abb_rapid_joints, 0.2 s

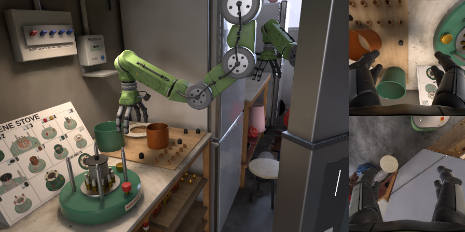R joints 14 -21 88 50 108 162 3, 466 -295 270, 0 0 -100, 0 100 0, 126, tips 18 -74 147, 18 74 147, -18 74 147, -18 -74 147. L joints 46 -1 37 81 109 160 12, 372 497 175, 0 0 -100, -62 78 0, 118, tips 19 67 146, 18 -67 146, -18 -66 147, -18 67 146. Torso joints 795. Base. Camera -591 726 542, 87 -37 -33, -41 -91 -4
T_ROB_R: MoveAbsJ [14.3,-21.0,88.5,50.0,107.7,161.8,3.5], vmax, fine, tool0;
T_ROB_R: g_MoveTo 126.1;
T_ROB_R: Set_thumb [18.4,-73.8,146.7];
T_ROB_R: Set_index [18.4,73.6,146.7];
T_ROB_R: Set_middle [-18.4,73.6,146.7];
T_ROB_R: Set_ring [-18.4,-73.7,146.7];
T_ROB_L: MoveAbsJ [45.8,-0.5,37.2,80.6,109.3,159.9,12.1], vmax, fine, tool0;
T_ROB_L: g_MoveTo 118.2;
T_ROB_L: Set_thumb [18.5,67.4,146.4];
T_ROB_L: Set_index [18.4,-66.7,146.4];
T_ROB_L: Set_middle [-18.4,-66.4,146.6];
T_ROB_L: Set_ring [-18.4,67.2,146.4];
Set_torso [795.5];
Set_base [0.0,0.0,0.0];

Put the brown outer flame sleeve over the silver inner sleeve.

T_ROB_L: MoveAbsJ [39.4,-0.1,33.4,83.7,110.2,159.5,19.1], vmax, fine, tool0;
T_ROB_L: Set_thumb [18.5,67.0,146.4];
T_ROB_L: Set_index [18.4,-67.1,146.3];
T_ROB_L: Set_middle [-18.4,-66.1,146.4];
T_ROB_L: Set_ring [-18.4,67.1,146.5];
Set_base [-0.1,0.0,0.0];
